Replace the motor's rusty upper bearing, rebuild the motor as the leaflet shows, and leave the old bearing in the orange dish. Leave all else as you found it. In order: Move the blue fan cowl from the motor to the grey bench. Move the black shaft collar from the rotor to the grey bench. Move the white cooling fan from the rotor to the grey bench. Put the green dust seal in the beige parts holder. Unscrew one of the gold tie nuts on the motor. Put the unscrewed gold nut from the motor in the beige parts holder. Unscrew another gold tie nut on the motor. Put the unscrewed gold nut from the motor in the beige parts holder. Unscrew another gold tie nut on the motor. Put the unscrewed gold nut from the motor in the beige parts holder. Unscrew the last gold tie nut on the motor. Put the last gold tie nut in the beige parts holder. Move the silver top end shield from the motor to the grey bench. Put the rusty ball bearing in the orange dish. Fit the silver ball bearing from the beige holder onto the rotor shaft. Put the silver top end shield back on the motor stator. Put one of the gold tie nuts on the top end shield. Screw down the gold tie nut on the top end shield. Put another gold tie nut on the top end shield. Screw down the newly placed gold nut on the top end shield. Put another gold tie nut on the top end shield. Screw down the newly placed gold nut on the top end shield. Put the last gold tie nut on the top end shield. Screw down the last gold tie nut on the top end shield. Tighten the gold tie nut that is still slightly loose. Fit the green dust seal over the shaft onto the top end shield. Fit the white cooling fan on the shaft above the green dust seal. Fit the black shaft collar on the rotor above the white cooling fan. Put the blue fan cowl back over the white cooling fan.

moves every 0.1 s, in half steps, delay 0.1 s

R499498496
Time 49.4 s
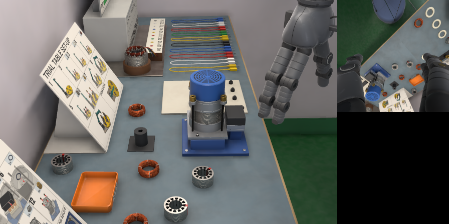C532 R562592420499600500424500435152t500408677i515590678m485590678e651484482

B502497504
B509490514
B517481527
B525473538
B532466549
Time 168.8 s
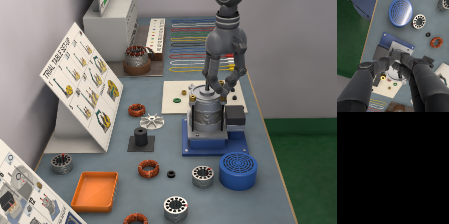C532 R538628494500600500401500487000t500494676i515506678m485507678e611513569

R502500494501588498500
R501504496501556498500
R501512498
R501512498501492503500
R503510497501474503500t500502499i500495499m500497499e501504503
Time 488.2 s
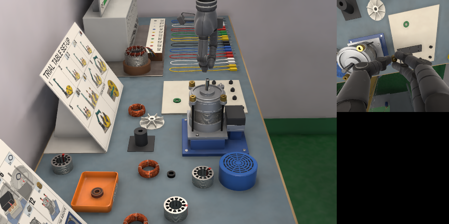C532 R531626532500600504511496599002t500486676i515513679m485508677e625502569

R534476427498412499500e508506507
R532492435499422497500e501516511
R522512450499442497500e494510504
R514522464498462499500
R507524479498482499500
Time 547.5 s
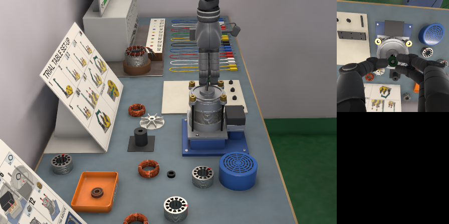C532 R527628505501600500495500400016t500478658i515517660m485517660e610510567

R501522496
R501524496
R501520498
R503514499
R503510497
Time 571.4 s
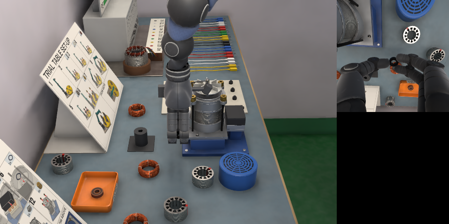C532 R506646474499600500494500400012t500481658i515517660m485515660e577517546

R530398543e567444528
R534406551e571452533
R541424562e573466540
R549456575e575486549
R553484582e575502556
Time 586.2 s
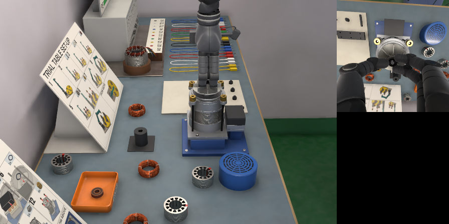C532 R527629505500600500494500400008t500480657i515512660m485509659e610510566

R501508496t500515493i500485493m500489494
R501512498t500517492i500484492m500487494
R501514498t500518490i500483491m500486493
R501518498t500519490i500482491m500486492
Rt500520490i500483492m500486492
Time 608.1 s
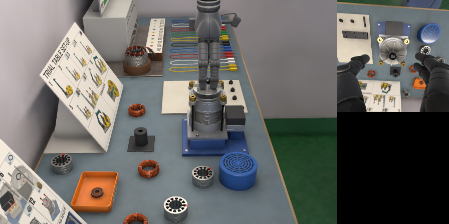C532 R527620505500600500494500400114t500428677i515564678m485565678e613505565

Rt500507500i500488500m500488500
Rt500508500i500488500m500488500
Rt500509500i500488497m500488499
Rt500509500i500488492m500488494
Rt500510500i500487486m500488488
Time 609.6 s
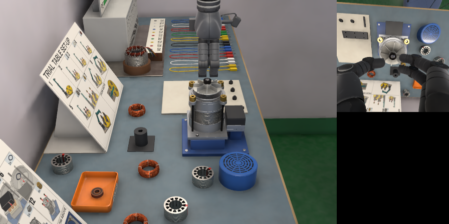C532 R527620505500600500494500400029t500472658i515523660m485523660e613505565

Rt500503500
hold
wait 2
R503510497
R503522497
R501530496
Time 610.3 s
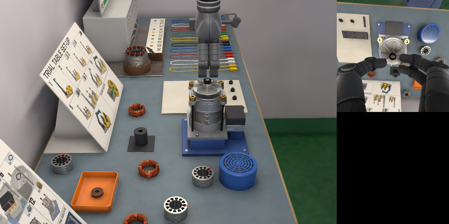C532 R527622505500600500494500400026t500475659i515523660m485523660e612506565

R501532496
R501526496
R503514497
R503504497
hold
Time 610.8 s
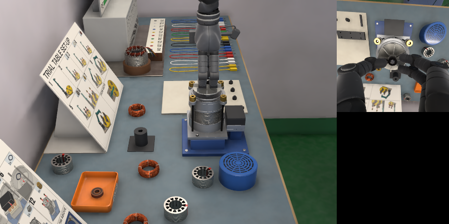C532 R527629505500600500494500400026t500475659i515523660m485523660e610510567

R501498496
hold
Rt500504500i500495500m500496500
Rm500495500
Rt500504500i500495500m500495500
Rt500499500i500495500m500495500
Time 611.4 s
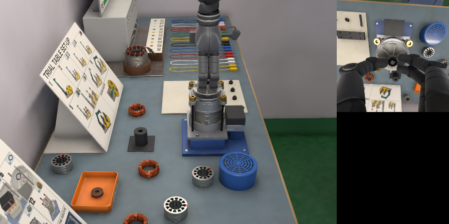C532 R527629505500600500494500400019t500478659i515519660m485519660e610510567

Rt500498500i500495500m500495500
Ri500495500m500495500
Ri500495500m500495500
Ri500495500m500495500
Ri500500499m500495500
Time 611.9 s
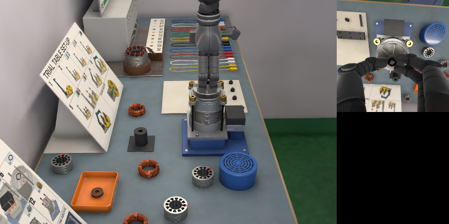C532 R527629505500600500494500400014t500476659i515513661m485512660e610510567

Rm500495500
Rt500505498i500497498m500499498
Rt500508497i500495498m500498497
Rt500506498i500496499m500499498
R501496498i500495498
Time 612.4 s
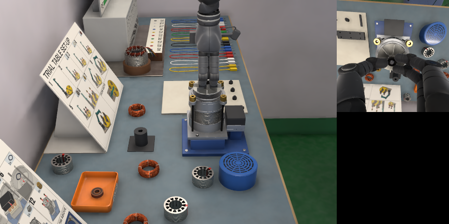C532 R527629505500600500494500400012t500478658i515513660m485511660e610510567

R501494498t500505498i500494498m500497498e504498501
R501492498m500496498e504494499
R501492496500500500500i500493497
R501492496t500506498i500493496
Rt500506497i500492495m500495497
Rt500507497
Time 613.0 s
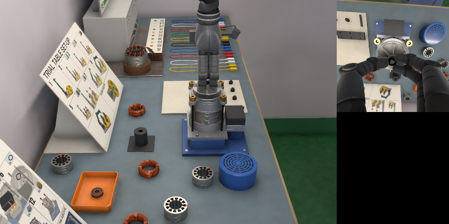C532 R527628505500600500494500400010t500479659i515513661m485510660e610509566

Ri500491495
Rt500505498i500493496m500496498
Rt500502499i500498498m500499499
Rt500499500i500501500m500501500
Rt500497500i500502500m500502500
Rt500496500i500504500m500504500
Rt500495500i500507500m500507500
Rt500496500i500509499m500511500
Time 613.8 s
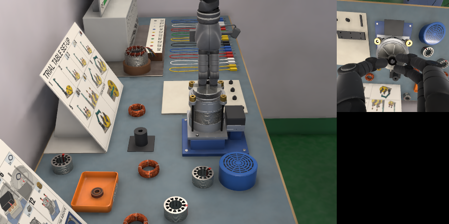C532 R527628505500600500494500400018t500475659i515517661m485515660e611509566

Rt500499500
Rt500501500
hold
R501494496
R501482496
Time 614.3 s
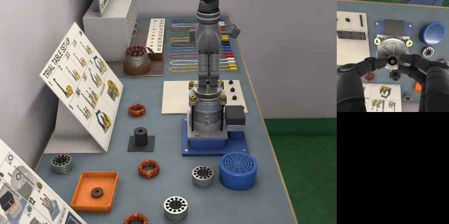C532 R527628505500600500494500400027t500474659i515524660m485523660e611509566

R501472498
R501468498i500499500
R501472496
R501484496
hold
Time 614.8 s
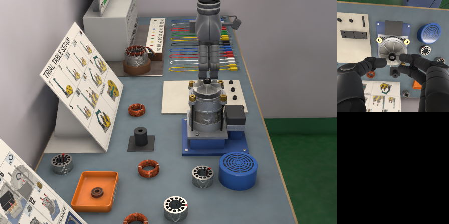C532 R527621505500600500494500400026t500474659i515523660m485523660e613506565

hold
hold
R507494485500498500500t500496500i500504500m500504500
R512490470500494500500t500489502i500513502m500513502
R518482445500488500500t500486508i500521514m500520514e490484484
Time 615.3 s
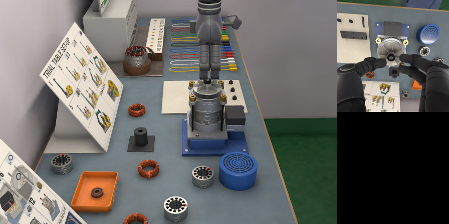C532 R528621502500600500496500400035t500470659i515527661m485528661e612505565

R526478420500484500500t500475517i500520515m500520515e485476476
R533478404500480500500t500475515i500524512m500524512e476476469
R536488396500478500500t500474508i500524505m500524505e470484469
R533520404498476499500t500481502i500521502m500521502e456502473
R528558419499476497500m500513501e442524479
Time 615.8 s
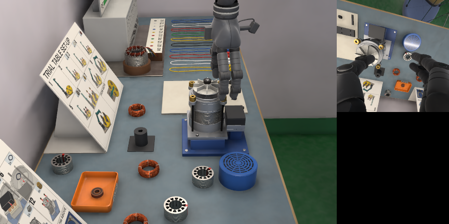C532 R536619477499600501516501401109t500433677i515565678m485565678e604499555

R523586436498476499500t500495499e436542484
R520598443498476499500t500498500i500502500e435552487
R521598448498476499500e433556485
R520592452497478501500e438556484
R515576459499482502500e446548485
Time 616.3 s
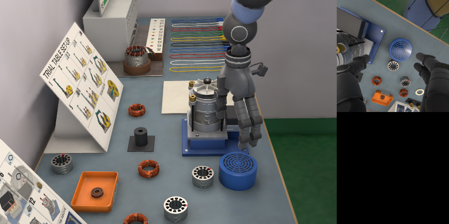C532 R541646462500600501538500407120t500428677i515570678m485571678e584511548

R513558466499486502500e458542488
R509540478498492499500e474532496
R506522487498494499500e487522500
R504508493
hold
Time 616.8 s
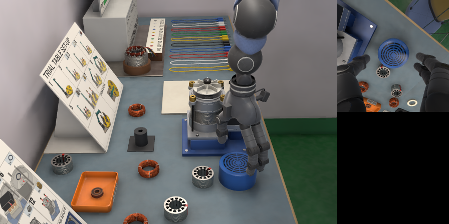C532 R543656457500600500545500411120t500428677i515570678m485571678e576518545

R501498496
hold
hold
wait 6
R501514498
R503530499
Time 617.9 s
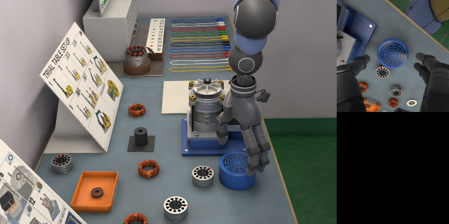C532 R543656457500600500545500411120t500428677i515570678m485571678e575519545

R503546499
R501552498
R501544498e484532499
R501526498
R503510497
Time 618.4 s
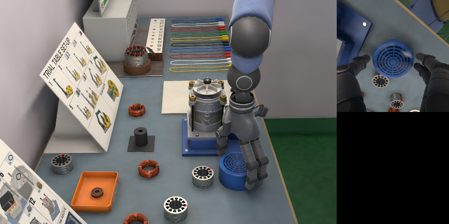C532 R543669457500600500545500411120t500428677i515570678m485571678e570527545

hold
hold
hold
hold
hold
R499498497
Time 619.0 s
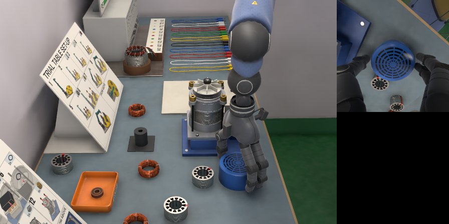C532 R543670457500600500545500411120t500428677i515570678m485571678e570528545

hold
R501498498
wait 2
Rt500507500i500494500m500496500
hold
Rt500505500i500494500m500496500
Ri500494500m500495500
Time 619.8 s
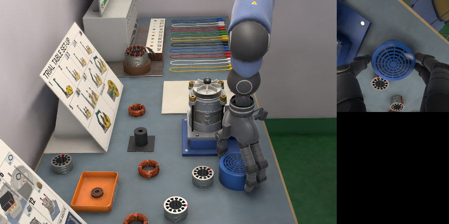C532 R543670457500600500545500411110t500434677i515565678m485567678e570528545

Ri500494500
Rt500501500i500494500m500495500
Rt500503500i500494500m500495500
Rt500504500i500499500m500495500
Rt500504500m500495500
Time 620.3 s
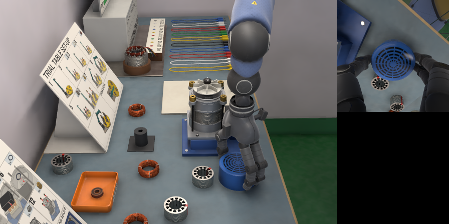C532 R543670457500600500545500411101t500436677i515558678m485561678e570528545

Rt500504500m500495500
Rt500504500m500495500
Rt500499500i500499500m500499500
Rt500509500i500492500m500493500
Rt500519500i500484500m500485500
Rt500528498i500479499m500479499
hold
R501494498t500528497i500478498m500478498
R501486498
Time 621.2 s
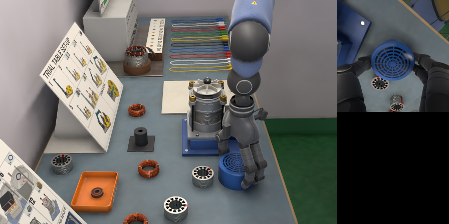C532 R543670457500600500545500411093t500440677i515556678m485555678e571527545

R501472498
R501456498
R499442502502504501500
R496430511502508501500e538454512
R493416521500512500500e554446522
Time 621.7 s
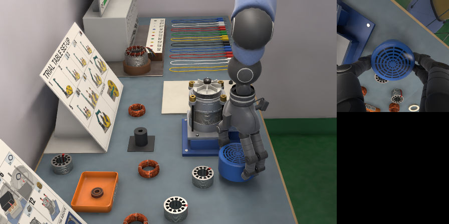C532 R542659458499600500543501410092t500441677i515556678m485555678e577519546

R487400534501516498500e568442530
R485396541501520498500e572446530
R484394543501522498500e573448528
R482390543502524501500e572450523
R484392543503522499500e568454518
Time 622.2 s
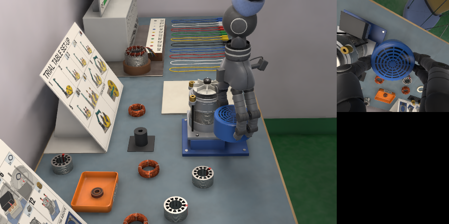C532 R539631469500600500527500404092t500441677i515556678m485555678e597503553

R480410555501522498500e561468520
R472436575501524498500e556486529
R466464592503524499500e545504531
R464486600502522501500e536516533
R468496593502518501500e529518528
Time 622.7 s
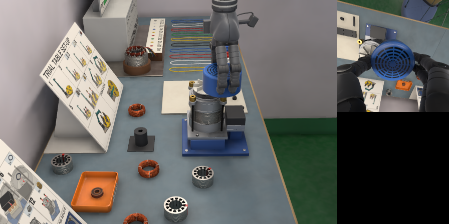C532 R532613490500600500505500400092t500441677i515556678m485555678e612500561

R474500576502514501500e519514521
R482502551504512501500
R492508525
R498510508502502501500
hold
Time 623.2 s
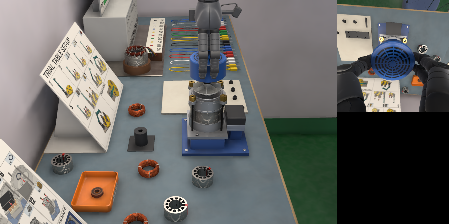C532 R527615505500600500495500400092t500441677i515556678m485555678e615502564

hold
R501498496502500501500
hold
hold
hold
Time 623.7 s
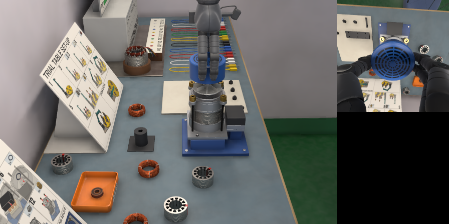C532 R527615506500600501494501400092t500441677i515556678m485555678e614502564

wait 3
R504502495
R504508493
R502516494
R501522496
R501524496
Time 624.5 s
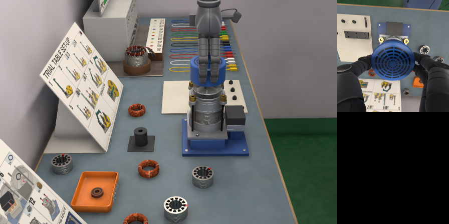C532 R527619505500600501494501400092t500441677i515556678m485555678e613504565

R501522496
R503522497
R503522497
R501520498
R501514498e497508503
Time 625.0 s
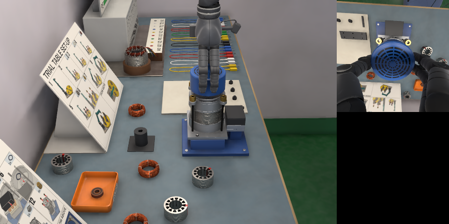C532 R527626505500600501494501400092t500441677i515556678m485555678e611508566

R501506496
hold
hold
hold
Rt500530497i500476498m500476498
Rt500532496i500475498m500475497
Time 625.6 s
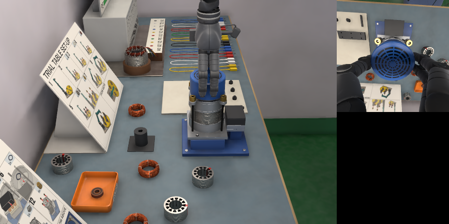C532 R527628505500600501494501400092t500441677i515556678m485555678e610508566

R501502496t500533496m500474497
R501508496
R503510499
R503510499
R503516497
R503520497
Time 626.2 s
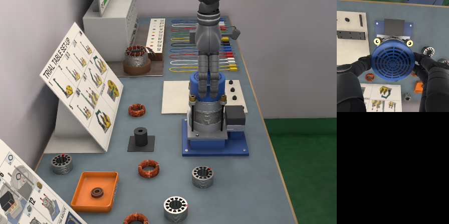C532 R527629505499600500494500400092t500441677i515556678m485555678e610510566

hold
hold
R503510499
R503504499
R503496497
R503492497
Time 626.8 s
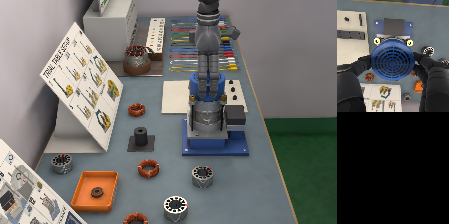C532 R527629505500600500494500400092t500441677i515555678m485555678e610510567

R503490497
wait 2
Rt500517499i500487499m500487499
Rt500501500i500500501m500500501
Rt500499500i500502500m500501500
Rt500498500i500503500m500502500
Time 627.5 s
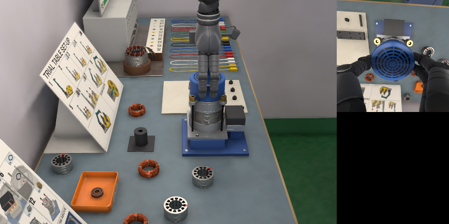C532 R527629505500600500494500400095t500439677i515557678m485557679e611510567

Rt500497500i500503500m500503500
Rt500493500i500507500m500508500
Rt500484500i500515500m500516500
Rt500479500i500522500m500522500
Rt500480501i500520501m500524500
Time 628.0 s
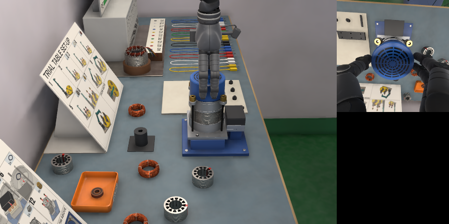C532 R527628505500600501494501400120t500426677i515569679m485569679e610509566

Ri500514500m500517499
Ri500509499
Rt500496499
Rt500498499
hold
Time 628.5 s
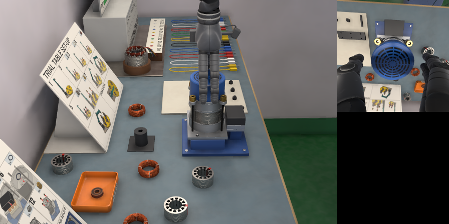C532 R527628505500600501494501400152t500409677i515590678m485590678e610509566

R501492498
R501480498
R501462496e512482495
R501440496e518470491
R504426493e522466490
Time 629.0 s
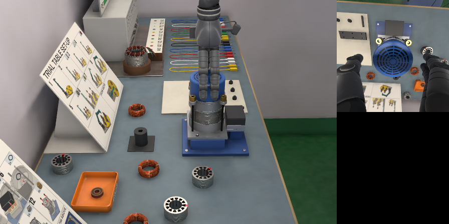C532 R527622505500600501494501400152t500409677i515590678m485590678e613505565

R514420488e526466490
R528424478e530468491
R541428463e532468491
R546438460e535458484
R543450463e537446476
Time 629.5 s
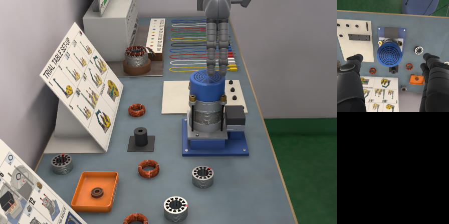C532 R534602499499600501494501400152t500409677i515590678m485590678e622493561

R534464471e527462481
R521476480e515484492
R509488490
hold
R503498497
